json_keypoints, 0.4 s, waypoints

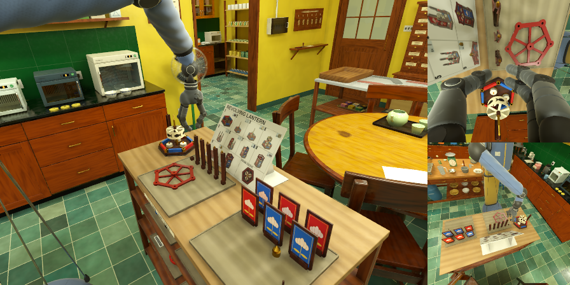R 877 -132 214, -5 0 -100, -99 13 5, 27, tips 0 -25 177, 15 24 178, -15 24 178. Base. Camera 307 -1089 679, 52 72 -45, 80 -60 -5
{"arm": {"points": [883.0, -132.0, 334.2, 900.3, -135.4, 213.2, 854.0, -129.2, 215.4], "thumb": [0.0, -25.5, 176.9], "index": [15.2, 23.8, 178.4], "middle": [-15.2, 23.7, 178.2]}, "base": [0.0, 0.0, 0.000]}

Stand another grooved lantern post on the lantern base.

{"arm": {"points": [881.6, -149.9, 326.0, 900.2, -152.2, 205.1, 852.0, -150.8, 207.3], "thumb": [0.0, -26.3, 176.9], "index": [15.2, 24.6, 178.4], "middle": [-15.2, 24.5, 178.2]}, "base": [0.1, 0.0, 0.000]}
